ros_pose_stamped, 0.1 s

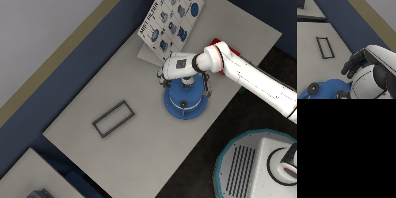R 607 -144 1099, 0 -1 -100, 100 9 0, 44, tips 22 34 176, 34 99 178, 9 99 178, -14 57 94, -30 56 85. Camera 474 298 2308, 18 -27 -95, -95 -29 -9
pose: {position: {x: 0.6071, y: -0.1442, z: 1.0994}, orientation: {x: 0.674, y: 0.738, z: -0.004, w: 0.006}}
gripper: {position: 0.0442}
thumb: {thumb_x: 0.0216, thumb_y: 0.0337, thumb_z: 0.1762}
index: {index_x: 0.0340, index_y: 0.0991, index_z: 0.1780}
middle: {middle_x: 0.0089, middle_y: 0.0993, middle_z: 0.1781}
ring: {ring_x: -0.0142, ring_y: 0.0570, ring_z: 0.0940}
little: {little_x: -0.0300, little_y: 0.0557, little_z: 0.0845}

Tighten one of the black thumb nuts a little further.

pose: {position: {x: 0.5994, y: -0.1353, z: 1.0996}, orientation: {x: 0.618, y: 0.786, z: -0.003, w: 0.001}}
gripper: {position: 0.0443}
thumb: {thumb_x: 0.0220, thumb_y: 0.0339, thumb_z: 0.1761}
index: {index_x: 0.0339, index_y: 0.0991, index_z: 0.1780}
middle: {middle_x: 0.0089, middle_y: 0.1000, middle_z: 0.1775}
ring: {ring_x: -0.0143, ring_y: 0.0570, ring_z: 0.0941}
little: {little_x: -0.0297, little_y: 0.0558, little_z: 0.0846}
